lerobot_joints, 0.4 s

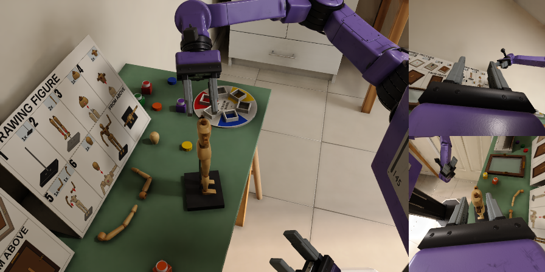R joints 118 61 70 88 128 92 -102, 519 -203 254, -8 82 -57, 100 9 0, 42. L joints 65 47 58 129 -134 114 88, 370 74 154, 64 -33 69, -52 -85 8, 52. Torso joints 605. Base. Camera 527 435 807, -2 -71 -71, -100 2 0
{"right_j1.pos": 117.6, "right_j2.pos": 61.0, "right_j3.pos": 69.8, "right_j4.pos": 87.6, "right_j5.pos": 128.3, "right_j6.pos": 91.9, "right_j7.pos": -102.1, "right_grip.pos": 44, "left_j1.pos": 64.8, "left_j2.pos": 47.0, "left_j3.pos": 57.8, "left_j4.pos": 128.7, "left_j5.pos": -134.0, "left_j6.pos": 114.2, "left_j7.pos": 88.5, "left_grip.pos": 55, "t1.pos": 605.0, "forward.pos": 0.0, "left.pos": 0.0, "turn_left.pos": 0.0}

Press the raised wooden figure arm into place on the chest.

{"right_j1.pos": 114.0, "right_j2.pos": 56.8, "right_j3.pos": 69.6, "right_j4.pos": 77.8, "right_j5.pos": 129.6, "right_j6.pos": 87.8, "right_j7.pos": -100.6, "right_grip.pos": 43, "left_j1.pos": 64.8, "left_j2.pos": 46.9, "left_j3.pos": 57.8, "left_j4.pos": 128.7, "left_j5.pos": -133.8, "left_j6.pos": 114.2, "left_j7.pos": 88.5, "left_grip.pos": 55, "t1.pos": 604.9, "forward.pos": 0.0, "left.pos": 0.0, "turn_left.pos": 0.0}
